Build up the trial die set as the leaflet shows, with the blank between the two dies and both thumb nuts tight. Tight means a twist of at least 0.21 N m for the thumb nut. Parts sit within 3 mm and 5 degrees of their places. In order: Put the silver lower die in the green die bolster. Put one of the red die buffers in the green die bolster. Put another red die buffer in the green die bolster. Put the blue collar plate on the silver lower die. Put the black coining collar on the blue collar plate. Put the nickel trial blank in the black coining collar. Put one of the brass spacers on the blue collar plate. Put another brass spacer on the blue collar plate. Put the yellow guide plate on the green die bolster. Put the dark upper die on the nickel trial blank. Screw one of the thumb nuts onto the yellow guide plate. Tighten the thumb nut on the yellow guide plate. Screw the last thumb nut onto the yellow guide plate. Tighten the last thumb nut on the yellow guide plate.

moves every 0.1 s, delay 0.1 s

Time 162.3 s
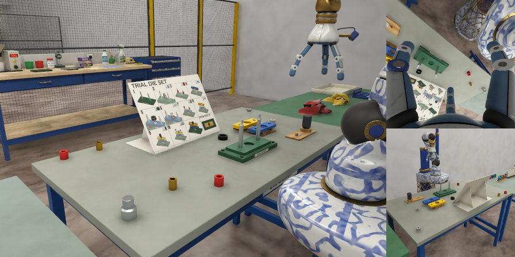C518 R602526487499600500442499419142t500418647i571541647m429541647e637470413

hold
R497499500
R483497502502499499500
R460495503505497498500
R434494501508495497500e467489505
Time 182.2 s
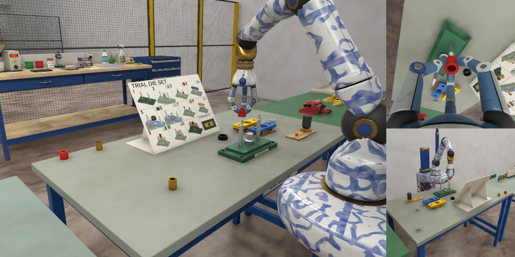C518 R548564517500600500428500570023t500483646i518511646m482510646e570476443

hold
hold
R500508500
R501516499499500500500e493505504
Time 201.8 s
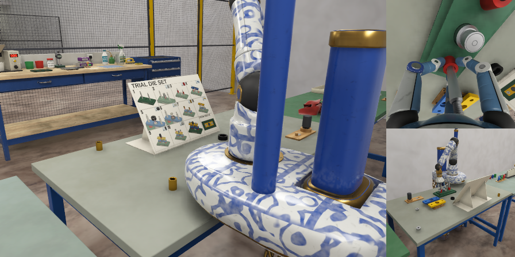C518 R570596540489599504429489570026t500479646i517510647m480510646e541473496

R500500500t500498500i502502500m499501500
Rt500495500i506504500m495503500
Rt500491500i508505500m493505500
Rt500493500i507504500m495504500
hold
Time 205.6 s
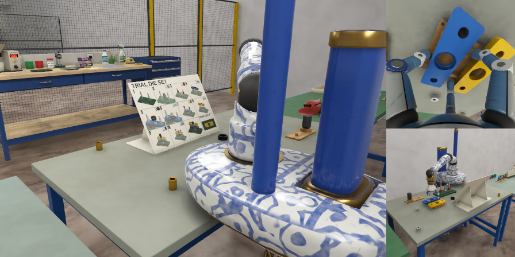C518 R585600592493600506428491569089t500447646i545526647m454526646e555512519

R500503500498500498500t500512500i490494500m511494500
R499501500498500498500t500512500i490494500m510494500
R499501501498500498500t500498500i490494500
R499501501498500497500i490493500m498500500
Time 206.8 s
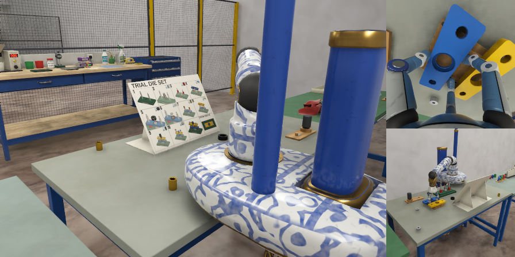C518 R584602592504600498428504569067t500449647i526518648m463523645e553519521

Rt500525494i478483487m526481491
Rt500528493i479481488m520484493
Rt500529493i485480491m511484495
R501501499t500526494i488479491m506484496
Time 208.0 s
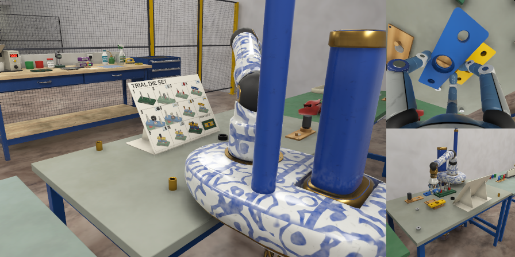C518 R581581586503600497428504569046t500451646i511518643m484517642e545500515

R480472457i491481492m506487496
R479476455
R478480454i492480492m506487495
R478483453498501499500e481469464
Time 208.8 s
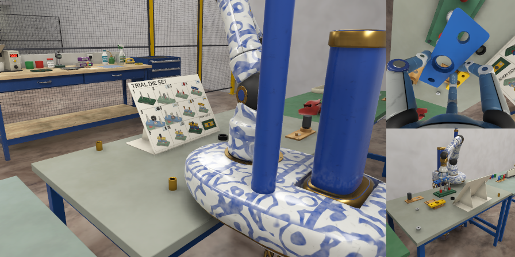C518 R563564547504600498429504570045t500451646i510517643m484517643e528465483

R485507468
R491512482i494478491m504486495
R496509493
hold
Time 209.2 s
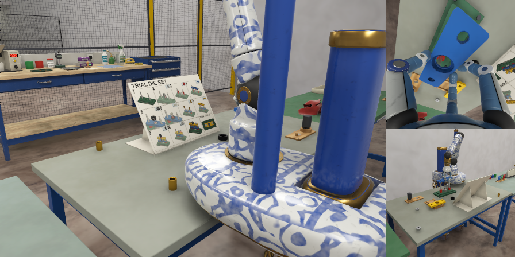C518 R556567533504600497429505570045t500451647i510517642m484516643e527459473

Ri495478492m503486496
hold
hold
R499499499502499497500
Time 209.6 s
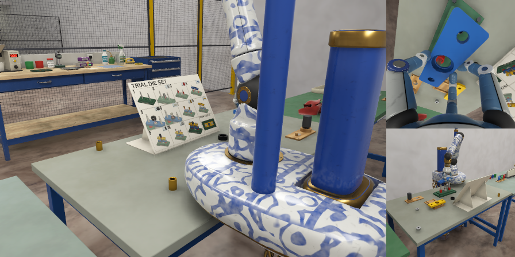C518 R556568532504600496429505570045t500450647i510517642m484516642e527459473

R498501498505497495500
R497502497507497494500
R497504497507497493500t500529493i496478492m502486496
R498509498
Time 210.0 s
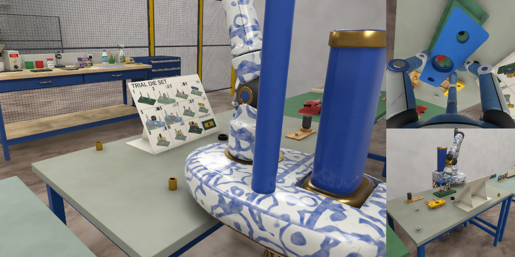C518 R556570532511599505427505568045t500450647i510516642m484516642e527458469

R499513499
R500513500i497477493m501486497
R500511500
R500513499
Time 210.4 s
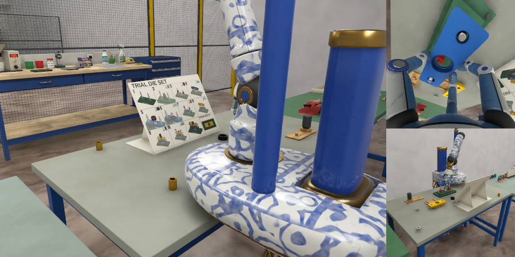C518 R555577531513599507426505567045t500450647i511516643m484515642e524460472

R500518500e494509514
R500524500m500486497e494511518
R499525499e497512519
R500519499
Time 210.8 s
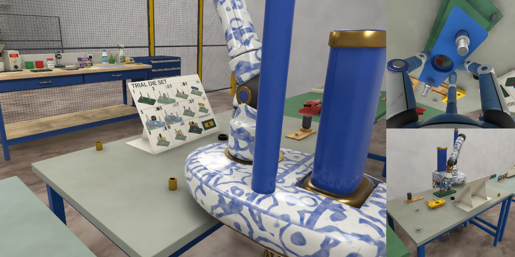C518 R555588531514599507426506568045t500450647i511516643m484515643e522465480

R500510499
R499503499i497477492m499487497
hold
hold
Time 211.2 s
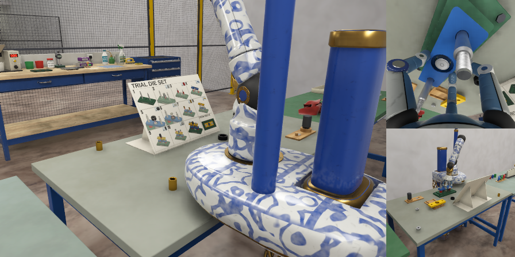C518 R555592531514599507426505567045t500450647i511516643m483515643e523466483

R500499500t500523496i497484495m502494499
Rt500508500i499495499m500497500
R500499500t500499500i501500500m499500500
Rt500499500i502500500m499500500
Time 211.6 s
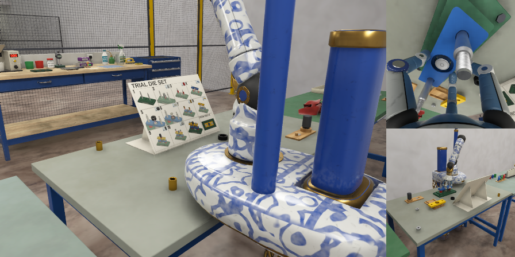C518 R555592531514599507426506567047t500448647i511517643m483516643e523466483

Rt500498500i502500500m498500500
Rt500498500i503500500m497501500
Rt500495500i509502501m491503501
Rt500490500i524509503m476510503
Rt500488500i537516502m474511503
Rt500493500i531510502
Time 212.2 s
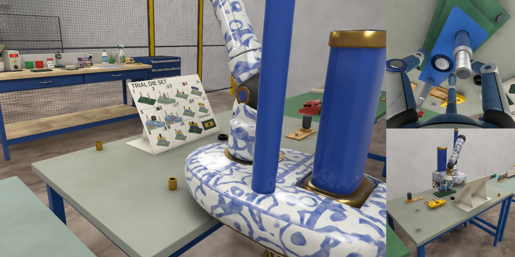C518 R555592531514599507426506567063t500442647i520520644m474519644e522466483

Rt500499499i516504500m489504500
Rt500503499i504498500m495501500
Rt500504500
Rt500504500
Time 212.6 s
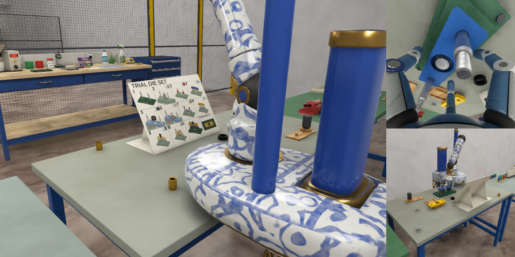C518 R555592531514599507426506567099t500437646i548528646m453527646e522466483

Rt500505500
Rt500505500
Rt500505500
R500498500
R500488500
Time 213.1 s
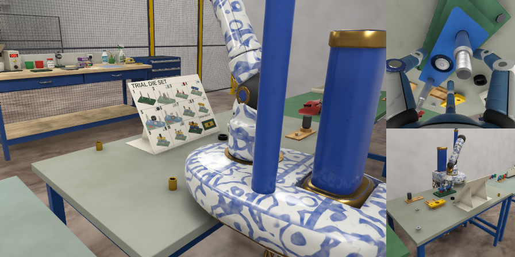C518 R555592531514599507426506567095t500443646i548528646m453527646e522466483

R499478502t500501500i497498500m503498500
R492476513500500501500t500507500i492496500m508496500
R484480527499501503500t500511500i489494500m511494500
R478491537498501504500t500511500i490494500m509495500
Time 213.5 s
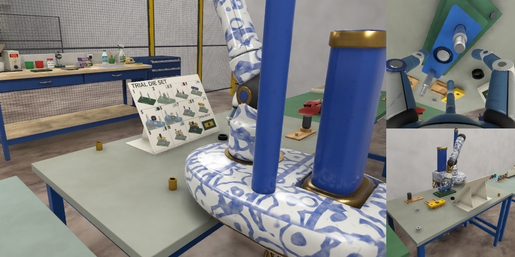C518 R554584534513599507426505567089t500446646i545526646m455526646e522463478

R475501541498501504500t500505500i496497500m504497500
R475509542498502504500t500505500i497498500m503498500e489526530
R476515540498502505500t500505499i493496499m507496499e491529532
R479525535498501505500t500502500i499499500m501499500
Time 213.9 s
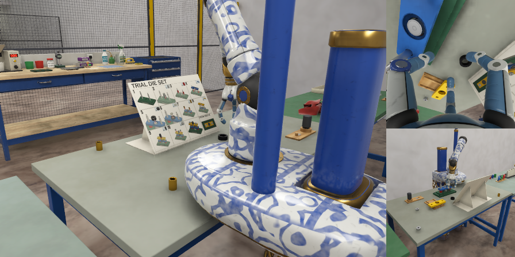C518 R543583551507600503428503569070t500456646i537521646m463521646e518471488

R484532527499501505500t500505499i493496499m507496499
R491530516500501504500t500499501i502501501m498501501
R497524506
R499514501500500502500
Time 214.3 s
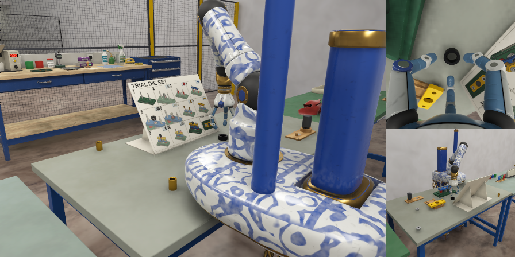C518 R536595563501600500429501570059t500461646i532518646m468518646e517484500

R500504501500500501500
Ri501501500m499501500
hold
R500501500
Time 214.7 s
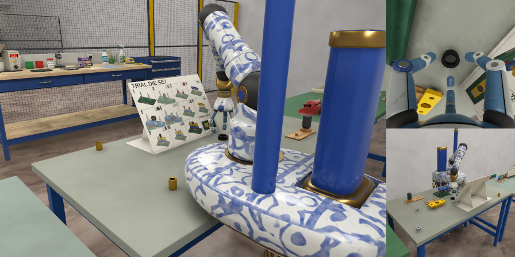C518 R536598563500600499429500570065t500459647i535520647m465520647e518486502

R500507501
R501513501
R501514501
R500512500
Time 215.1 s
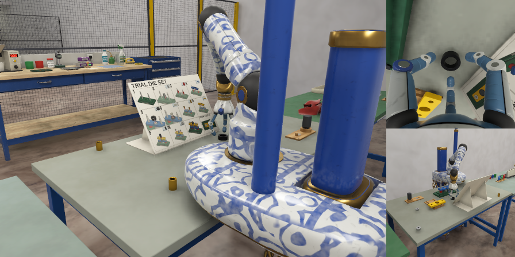C518 R536602563500600499429501570066t500459647i535520647m465520647e518488503

R500507500
R500502500
hold
Rt500503500i497498500m503498500
Rt500509500i492496500m508495500
Rt500513500i489494500m511494500
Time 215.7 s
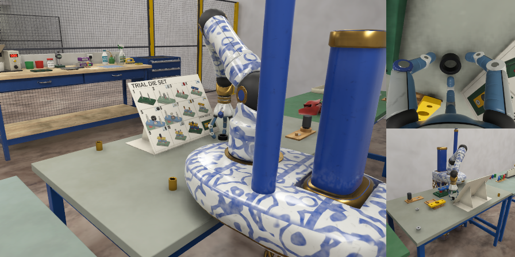C518 R536605564500600500429500570063t500460647i534520647m466520647e518489505

Rt500513500i489494500m511494500
Rt500503499i496498499m504498499
Rt500506498i493495497m508495497
Rt500509496i488493495m511493495
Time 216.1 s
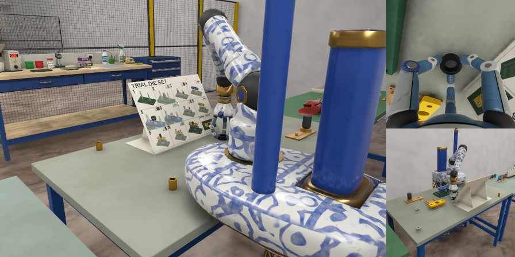C518 R536605564500600500429500570041t500472647i525515647m475515647e518489505

Rt500511496i487492494m513492494
Rm512493495
hold
hold
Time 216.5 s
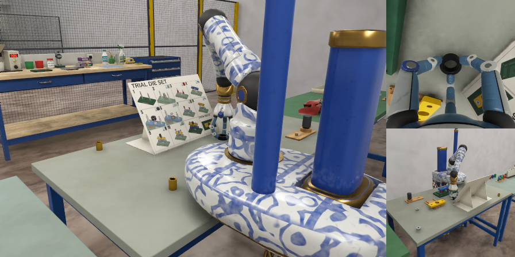C518 R536605564500600500429500570038t500473646i524514646m477513646e518489505

R502489497
R504477493
R511470483
R518468474e506471477
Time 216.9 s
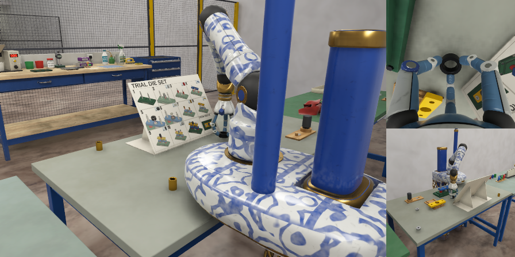C518 R537600562500600500429500570038t500473646i524514646m477513646e518486502

R522469468e508469473
R522471465e511470472
R524473464e513472471
R524475463e514474471
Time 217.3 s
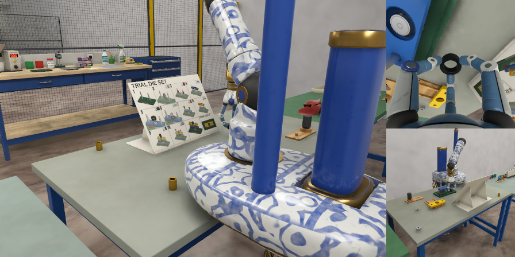C518 R546587549500600501429499570038t500473646i523514646m477513646e523472491

R525479462e515477471
R524486464i489492495e514482475
R518500474
R510511486
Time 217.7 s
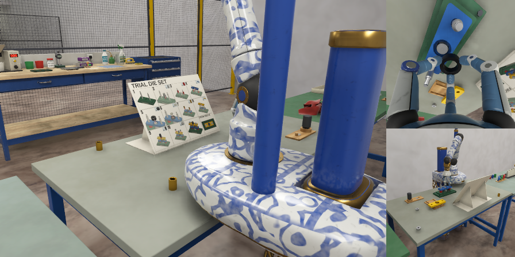C518 R556578533500600501429499570038t500473646i524514646m477513646e529462478

R504510495
hold
R500499499
hold
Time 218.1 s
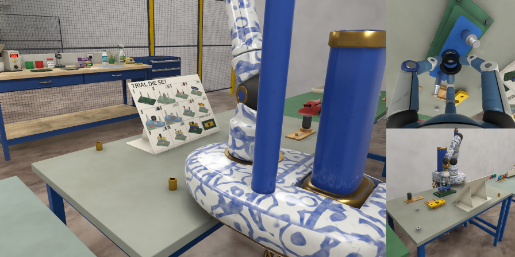C518 R559581529500600500429500570038t500472646i524514646m477513646e531462478

R500500500
R500505500
R500510500
R501511500
